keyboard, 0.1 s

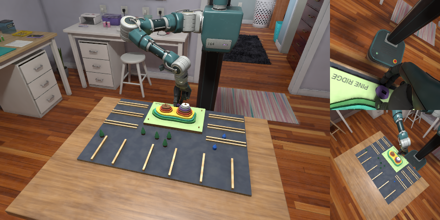R 63 628 889, -19 90 -39, 40 43 81, 36, tips 15 22 124, 24 73 125, 6 72 125, -10 40 66, -21 39 60. Camera 667, 0 60 80, 100 0 0

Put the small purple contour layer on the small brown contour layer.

> x5 thumb 0 5 0 index 0 -4 0 middle 0 -4 0
